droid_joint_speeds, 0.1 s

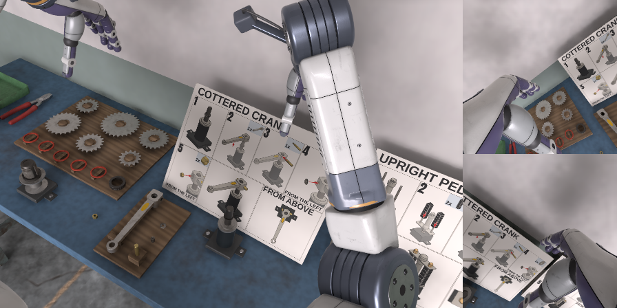R joints 96 12 -42 76 46 -115 40, 621 -90 404, 0 0 -100, 100 0 0, 96, tips 15 -12 123, 21 106 124, 4 100 125, -12 104 122, -28 104 103. L joints 99 47 -45 97 73 -115 38, 524 284 417, 0 0 -100, -100 0 0, 96, tips 15 12 123, 21 -106 124, 4 -106 125, -13 -107 122, -28 -104 102. Torso joints 630. Base. Camera 109 -196 775, 66 28 -70, 48 -87 10

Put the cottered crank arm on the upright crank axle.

[0.00, 0.00, 0.00, 0.00, 0.00, 0.00, 0.00, 0.23, 0.000, 0.000, 0.000, -0.015, 0.000, 0.000, 0.020, -0.166, -0.229, 0.020, -0.237, -0.266, 0.041, -0.306, -0.106, 0.00, 0.00, 0.00, 0.00, 0.00, 0.00, 0.00, 0.00, 0.000, 0.000, 0.000, 0.000, 0.000, 0.000, 0.000, 0.000, 0.000, 0.000, 0.000, 0.000, 0.000, 0.000, 0.000, 0.000, 0.000, 0.000, 0.00]
